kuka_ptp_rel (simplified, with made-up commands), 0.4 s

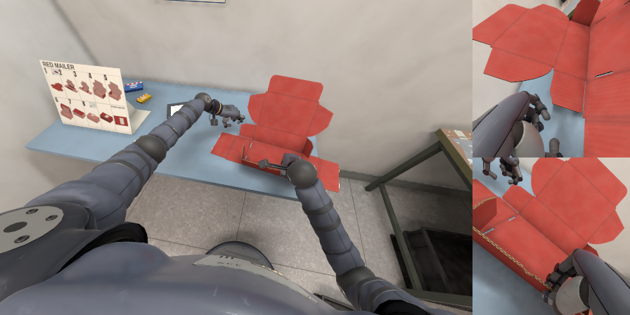R joints 14 13 -36 121 -6 -93 39, 471 -87 855, 5 1 -100, 100 -3 5, 0, tips 15 36 124, 20 49 124, 4 49 124, -11 47 119, -28 49 109. L joints 54 22 -44 46 84 -53 -66, 713 175 829, 20 -9 -98, -48 86 -18, 19, tips 17 -23 107, 17 -70 108, 6 -44 74, -10 -40 66, -22 -39 60. Torso joints 705. Base. Camera 119 18 1405, 56 14 -82, 24 -97 0

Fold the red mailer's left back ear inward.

L: PTP_REL {A1 -0.85, A2 -1.65, A3 -1.06, A4 1.76, A5 -2.35, A6 1.85, A7 3.33}
L: GRIP(18.6)
